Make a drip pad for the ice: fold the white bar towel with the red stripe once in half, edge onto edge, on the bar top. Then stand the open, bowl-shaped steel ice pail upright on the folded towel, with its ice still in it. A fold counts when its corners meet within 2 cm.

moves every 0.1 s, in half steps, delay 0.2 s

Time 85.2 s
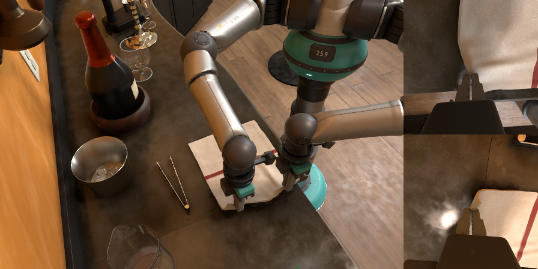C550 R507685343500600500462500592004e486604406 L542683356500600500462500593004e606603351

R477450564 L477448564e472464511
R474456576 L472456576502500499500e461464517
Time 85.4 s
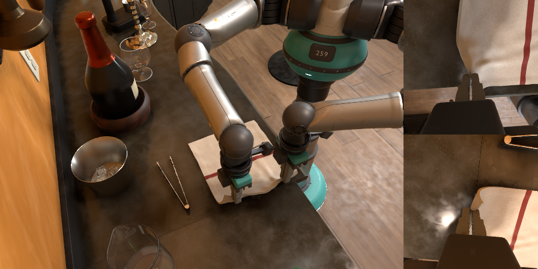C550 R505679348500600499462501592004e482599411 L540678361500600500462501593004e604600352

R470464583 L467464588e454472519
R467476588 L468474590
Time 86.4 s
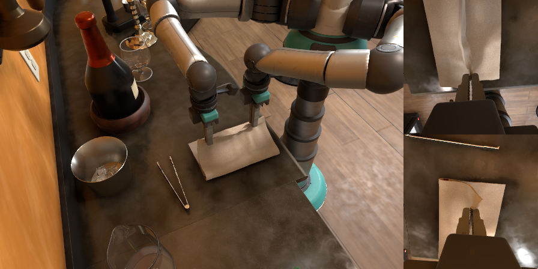C550 R489677391501600500462501592004e464601455 L523675405500600500462500593004e573598367

R486538534 L486538534
R491528524 L491528524
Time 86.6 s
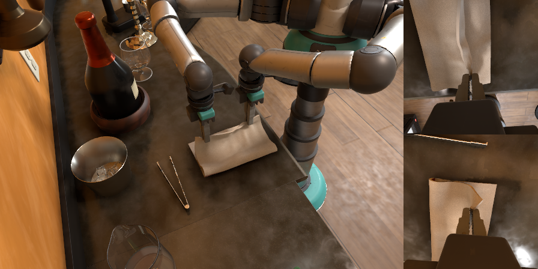C550 R487682397501600500462500592004e464604459 L521680411500600500462500593004e569602370

R495514510 L495514512
R499504503
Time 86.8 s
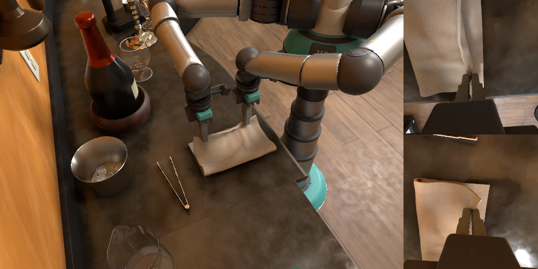C550 R486685400501600500462500592004e464605462 L519684414500600500462500592004e567604372

R500500500
hold
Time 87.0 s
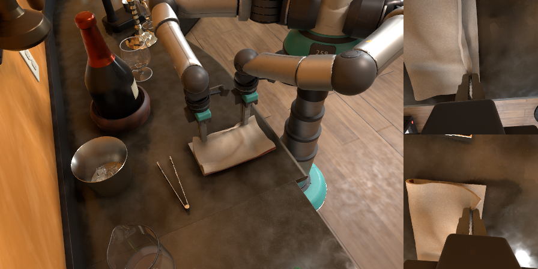C550 R485687401501600500462500592004e464606462 L519685415500600500462500592004e566604372

hold
R497500503 L501500497
R494500506
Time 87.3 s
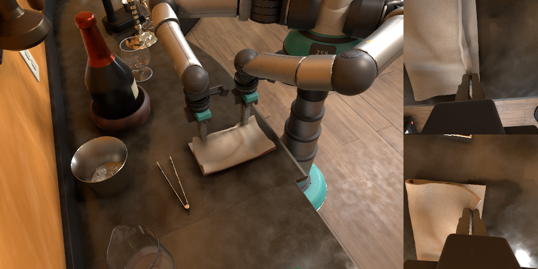C550 R485687401501600500462500592004e464606462 L519685415500600500462500593004e566604372

L501502497
R496500501498500501528 L501500497500500500528
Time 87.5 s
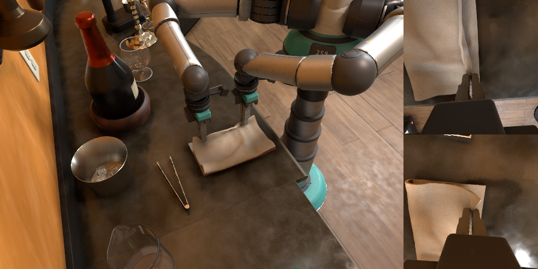C550 R485687402501600500462500592004e464606463 L519685415500600500462500592004e567604372

R498500501
L500500500
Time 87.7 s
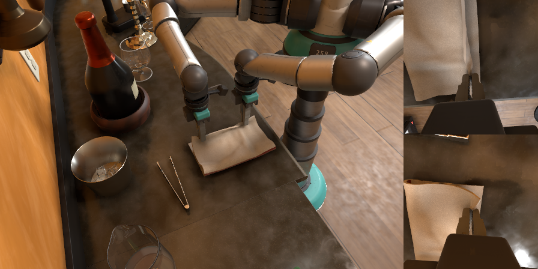C550 R484687402501600500462500592005e464606464 L519685414500600500462500593004e567604372

hold
hold
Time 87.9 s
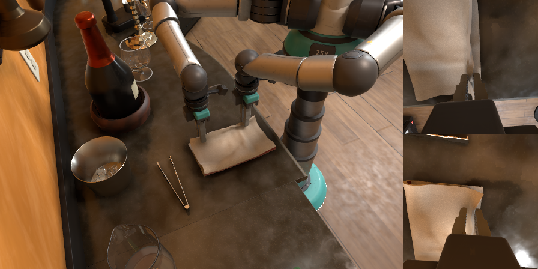C550 R484687402501600499462501592022e464606464 L520685414500600500462500592018e567604372

hold
R500496500502500499510 L500496500500500500510
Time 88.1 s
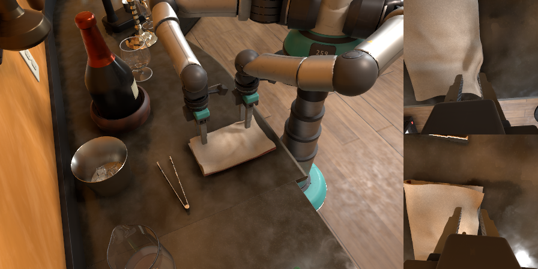C550 R484687402500600499462501592032e464606464 L519685414500600500462500593032e567604372

R497482503 L499482503
R492464502501500502508 L499464504500500500504
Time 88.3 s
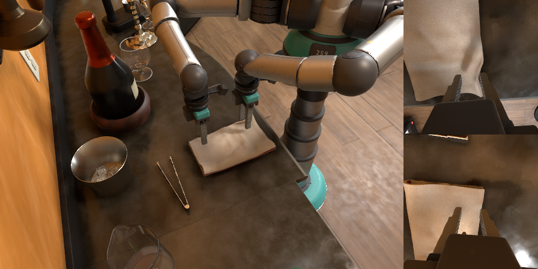C550 R484687402501600500462501592032e464606464 L519685414500600500462500592036e567604372

R487448500499498503500 L506450500
R477440493499492503500e504480505 L518442492
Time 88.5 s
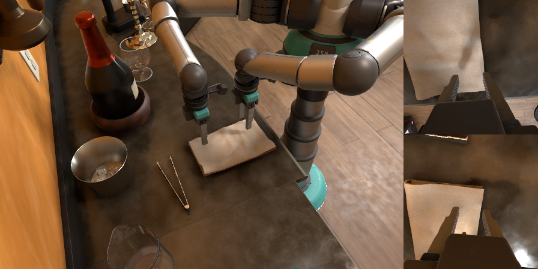C550 R484684402500600500462500592044e464605465 L519683415500600500462500593044e567602372

R461436477502484506500 L538446475e541460470
R448432462501480508500 L558456458e560462458
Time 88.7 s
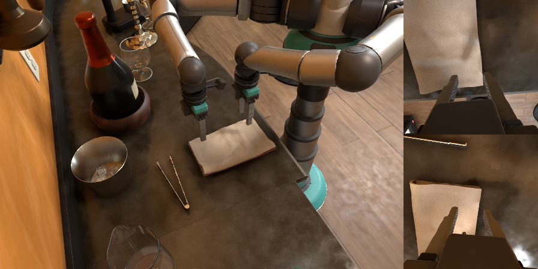C550 R482678402500600499460500592044e464604467 L520677415500600500462500593044e569598370

R440436452501476508500 L569464446e574470451
R437444449501476510500 L573470445e581476453
